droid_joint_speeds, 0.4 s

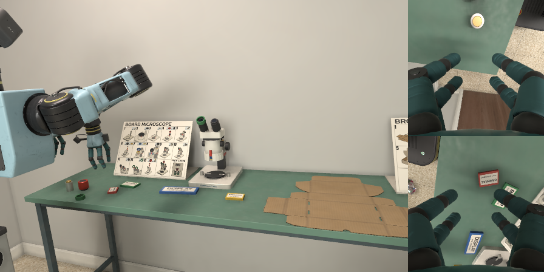R joints 109 20 -115 108 94 -67 66, 424 -31 935, 13 -1 -99, 93 34 12, 46, tips 18 -31 131, 19 31 131, -19 31 131, -19 -31 131. L joints 92 62 -93 112 90 -88 59, 443 254 961, 0 0 -100, -99 -17 0, 40, tips 18 28 131, 19 -28 131, -19 -28 131, -19 28 131. Torso joints 702. Base. Camera -525 -865 1262, 92 35 -20, 34 -94 -7

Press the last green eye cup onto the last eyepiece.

[-0.37, -0.61, 0.06, -0.49, 0.06, 0.02, 0.12, 0.57, 0.000, -0.004, 0.000, 0.000, 0.000, 0.000, 0.000, 0.000, 0.000, 0.000, -0.003, 0.000, 0.00, 0.00, 0.00, 0.00, 0.00, 0.00, 0.00, 0.64, 0.000, 0.000, 0.000, 0.000, 0.000, 0.000, 0.000, 0.000, 0.000, 0.000, 0.000, 0.000, 0.000, 0.000, 0.000, 0.000]
